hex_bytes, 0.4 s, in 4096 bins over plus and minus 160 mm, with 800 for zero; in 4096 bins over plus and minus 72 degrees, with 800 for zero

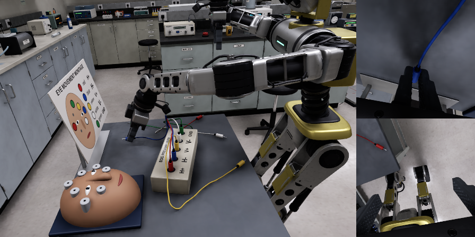R 147 210 1003, 0 100 0, 6 0 100, 110. L -186 451 716, -44 90 1, 12 6 -99, 11. Base. Camera 487, -2 48 88, 100 5 0

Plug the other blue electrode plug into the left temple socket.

8008008008008008000006B197363B9147CE4C6FEF800800800
